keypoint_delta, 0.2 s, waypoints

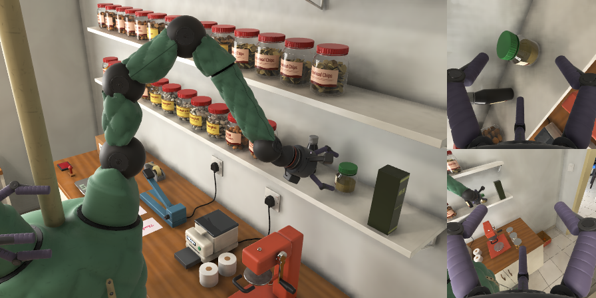R -262 353 464, 98 7 18, 19 -37 -91, 102. L 311 556 998, 79 50 35, 13 43 -89, 102. Camera 632, 0 43 90, 100 0 0

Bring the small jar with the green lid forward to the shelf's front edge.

R500500500501500500501500500 L529512512499502497498497505
